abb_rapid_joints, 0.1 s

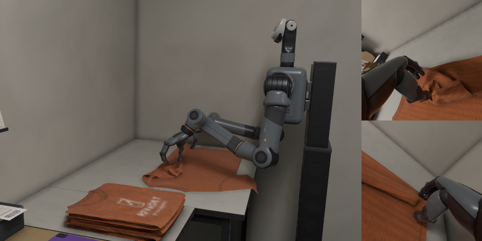R joints 0 6 -11 103 -2 -52 10, 587 -212 25, 24 1 -97, 97 7 24, 42, tips 17 18 124, 26 76 125, 6 76 125, -15 76 121. L joints -1 13 -17 117 -17 -88 49, 508 260 78, 0 0 -100, -84 -54 0, 44, tips 16 -16 124, 26 -77 125, 6 -77 124, -15 -77 121. Torso joints 685. Base. Camera -28 1738 550, 32 -93 -18, -95 -33 3
T_ROB_R: MoveAbsJ [-0.4,5.8,-11.0,103.3,-2.3,-51.6,10.2], vmax, fine, tool0;
T_ROB_R: g_MoveTo 41.7;
T_ROB_R: Set_thumb [16.6,17.6,123.6];
T_ROB_R: Set_index [26.2,75.7,124.7];
T_ROB_R: Set_middle [5.6,75.8,124.6];
T_ROB_R: Set_ring [-15.2,76.0,121.2];
T_ROB_L: MoveAbsJ [-0.8,12.6,-16.5,116.7,-16.6,-88.3,48.8], vmax, fine, tool0;
T_ROB_L: g_MoveTo 44.4;
T_ROB_L: Set_thumb [16.4,-16.5,123.7];
T_ROB_L: Set_index [26.3,-77.3,124.8];
T_ROB_L: Set_middle [5.6,-77.4,124.5];
T_ROB_L: Set_ring [-15.3,-77.4,121.1];
Set_torso [685.0];
Set_base [0.0,0.0,0.0];

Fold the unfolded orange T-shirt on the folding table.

T_ROB_R: MoveAbsJ [-0.5,5.8,-11.0,103.2,-2.4,-51.2,10.2], vmax, fine, tool0;
T_ROB_R: g_MoveTo 43.6;
T_ROB_R: Set_thumb [16.8,15.6,123.8];
T_ROB_R: Set_index [25.7,75.1,124.7];
T_ROB_R: Set_middle [5.6,75.4,124.5];
T_ROB_R: Set_ring [-14.8,75.5,121.2];
T_ROB_L: MoveAbsJ [0.3,12.7,-16.6,114.1,-17.3,-88.6,52.4], vmax, fine, tool0;
T_ROB_L: g_MoveTo 44.7;
T_ROB_L: Set_thumb [16.6,-16.6,123.7];
T_ROB_L: Set_index [26.2,-77.2,124.8];
T_ROB_L: Set_middle [5.6,-77.1,124.4];
T_ROB_L: Set_ring [-15.2,-76.8,121.1];
